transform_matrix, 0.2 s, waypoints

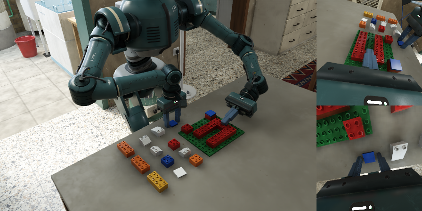R 356 -166 12, 0 0 -100, -2 -100 0, 44. L 516 -43 40, -1 -92 -40, -100 1 -1, 0. Base. Camera 952 -687 626, -66 50 -56, 63 78 -4
right matrix: 1.000 -0.019 0.005 0.356 -0.019 -1.000 0.001 -0.166 0.005 -0.001 -1.000 0.012; gripper: 0.044
left matrix: -0.016 -1.000 -0.008 0.516 -0.402 0.014 -0.916 -0.043 0.916 -0.011 -0.402 0.040; gripper: 0.000
base: 0.000 0.000 0.000

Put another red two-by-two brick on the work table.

right matrix: 1.000 -0.019 0.004 0.368 -0.019 -1.000 0.001 -0.165 0.004 -0.001 -1.000 0.037
left matrix: -0.009 -1.000 -0.009 0.515 -0.425 0.012 -0.905 -0.042 0.905 -0.004 -0.425 0.027
